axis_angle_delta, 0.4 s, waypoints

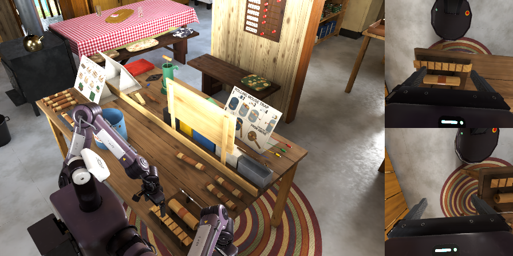R 345 -382 216, 0 0 -100, 0 100 0, 110. L 305 -9 216, 0 1 -100, 0 100 1, 110. Base. Camera -120 -737 1339, 52 57 -63, 73 -68 -1

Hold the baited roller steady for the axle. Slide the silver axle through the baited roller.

right position: 0.2 0.6 0.1; rotation: -0.91 0.39 0.13 0.4
left position: 0.2 0.6 -0.1; rotation: -0.93 0.32 0.16 0.4
base: 0.0 0.1 0.1
